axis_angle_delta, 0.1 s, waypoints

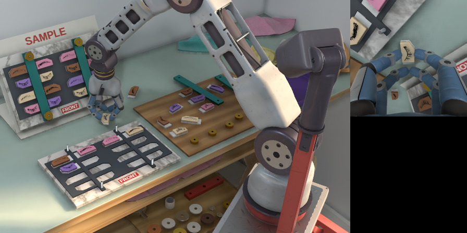R 873 -109 45, 5 -11 -99, 92 38 0, 19, tips 18 -18 146, 18 17 146, -18 8 143, -18 -7 143. Base. Camera 94 1056 1051, 34 -73 -59, -89 -46 5

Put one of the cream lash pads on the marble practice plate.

position: -1.5 4.0 3.5; rotation: 0.01 0.02 1.00 31.6; gripper: 0.5; thumb: 0.0 0.7 -0.2; index: 0.0 -1.1 -0.4; middle: 0.0 0.0 0.0; ring: 0.0 0.0 0.0
base: 0.0 0.0 0.0
